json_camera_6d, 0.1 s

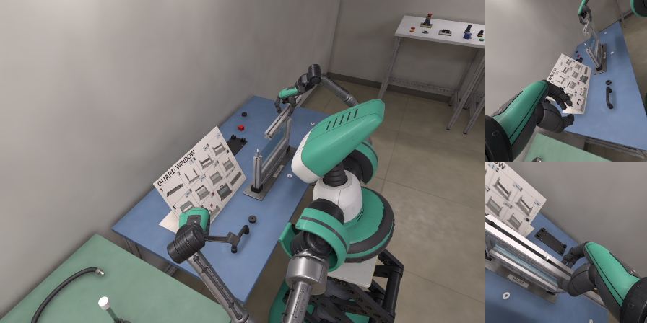R 190 -219 1347, 2 75 66, -88 -29 37, 25, tips 16 27 124, 24 67 125, 6 67 125, -10 43 56, -22 42 51. L -111 203 866, 0 56 83, 5 83 -56, 16, tips 15 -31 124, 24 -62 125, 6 -62 125, -10 -41 66, -22 -39 60. Base. Camera 1791, -1 -76 -65
{"right": {"position": [0.190, -0.219, 1.347], "rotation": [-0.471, 0.587, -0.658, -0.882, -0.294, 0.368], "gripper": 0.025, "thumb": [0.016, 0.027, 0.124], "index": [0.024, 0.067, 0.125], "middle": [0.006, 0.067, 0.125], "ring": [-0.010, 0.043, 0.056], "little": [-0.022, 0.042, 0.051]}, "left": {"position": [-0.111, 0.203, 0.866], "rotation": [0.999, -0.038, 0.026, 0.046, 0.825, -0.563], "gripper": 0.016, "thumb": [0.015, -0.031, 0.124], "index": [0.024, -0.062, 0.125], "middle": [0.006, -0.062, 0.125], "ring": [-0.010, -0.041, 0.066], "little": [-0.022, -0.039, 0.060]}, "base": [0.000, 0.000, 0.000]}

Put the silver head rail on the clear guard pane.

{"right": {"position": [0.154, -0.195, 1.332], "rotation": [-0.478, 0.582, -0.658, -0.878, -0.305, 0.368], "gripper": 0.010, "thumb": [0.017, 0.047, 0.118], "index": [0.023, 0.057, 0.123], "middle": [0.006, 0.058, 0.122], "ring": [-0.010, 0.043, 0.056], "little": [-0.022, 0.042, 0.051]}, "left": {"position": [-0.110, 0.203, 0.865], "rotation": [0.999, -0.038, 0.026, 0.046, 0.826, -0.562], "gripper": 0.016, "thumb": [0.015, -0.031, 0.124], "index": [0.024, -0.063, 0.125], "middle": [0.006, -0.062, 0.125], "ring": [-0.010, -0.041, 0.066], "little": [-0.021, -0.039, 0.060]}, "base": [0.000, 0.000, 0.000]}
